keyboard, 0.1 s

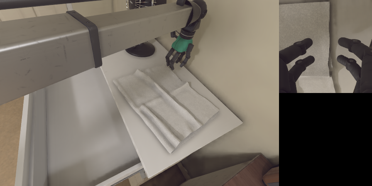R 233 371 544, 2 100 2, 87 -3 50, 44, tips 19 -30 147, 18 30 147, -18 30 147, -18 -30 146. Camera 602, 9 75 66, 99 -12 0

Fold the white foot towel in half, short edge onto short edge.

> r2
